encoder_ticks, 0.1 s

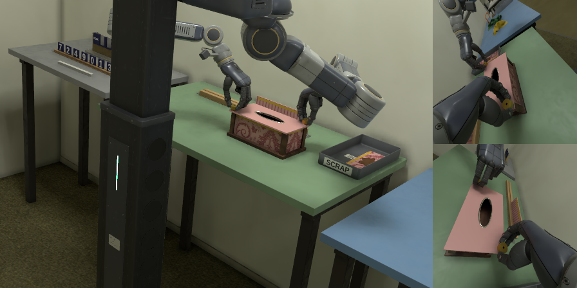R joints 46 62 -86 84 81 -59 -35, 509 -108 111, -1 0 -100, 40 92 -1, 18, tips 15 31 124, 24 64 125, 6 65 125, -10 41 57, -22 41 51. L joints 60 65 -101 105 83 -55 -35, 405 113 112, 0 0 -100, -26 97 0, 18, tips 16 -30 124, 24 -63 125, 6 -63 125, -10 -42 56, -22 -41 51. Torso joints 631. Base. Camera -1059 -1070 764, 70 60 -39, 68 -73 10
2571,2749,1065,3008,2975,1376,1652,18,15,31,124,24,64,125,6,65,125,-10,41,57,-22,41,51,2735,2791,901,3238,2997,1425,1652,18,16,-30,124,24,-63,125,6,-63,125,-10,-42,56,-22,-41,51,631,0,0,2048

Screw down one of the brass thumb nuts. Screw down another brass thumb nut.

2603,2692,1059,3110,2715,1391,2016,4,15,43,120,23,58,124,6,56,122,-10,43,56,-21,41,51,2658,2802,948,3124,3171,1300,1334,3,16,-43,120,22,-54,123,6,-56,122,-11,-42,56,-21,-42,52,631,0,0,2048
